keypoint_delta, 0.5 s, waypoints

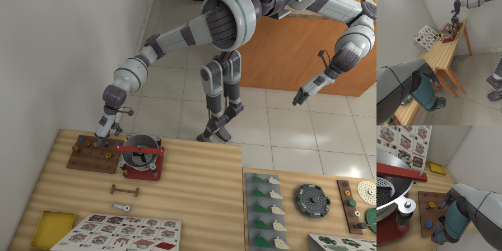R -358 1029 502, 2 100 -3, -66 -1 -75, 26, tips 24 24 135, 25 87 135, 9 54 92. L 587 887 667, -3 100 1, 78 2 62, 23, tips 21 -28 153, 22 -88 154, 9 -54 93. Base. Camera 1113, 3 87 50, 100 -3 0

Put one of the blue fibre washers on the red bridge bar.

R502512499490500502495500511t500504498i501496499m500500500 L500500500503501503496500498t500500500i500500500m500500500 B500500500
